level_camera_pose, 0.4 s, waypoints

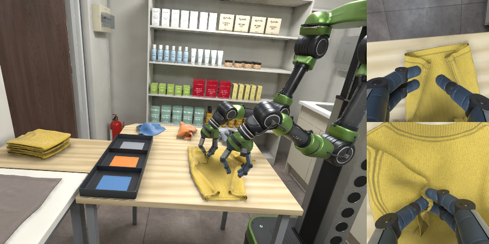R 159 507 971, 0 100 0, 99 0 15, 0, tips 0 -6 146, 12 5 148, -12 6 147. L 220 423 684, 0 100 0, -99 0 17, 22, tips 0 21 145, 12 -19 147, -12 -19 146. Base. Camera 534, 3 34 94, 100 -8 0
R540627493500600500599500515000t500500500i500500500m500500500 L555606421500600500401500517022t500500500i500500500m500500500 B500500500

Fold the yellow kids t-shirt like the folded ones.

Rt500526485i500476487m500479489 L546615423500600500401500517022
